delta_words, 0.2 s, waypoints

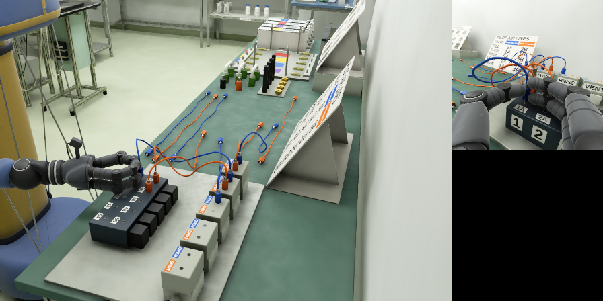R -200 532 844, 99 1 13, 13 -6 -99, 3, tips 0 -15 160, 15 8 161, -15 12 161. Camera 622, 1 49 87, 100 -2 0

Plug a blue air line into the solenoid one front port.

R right 3 down 5 tipaway 0 close 3t500519487i500485491m500483490
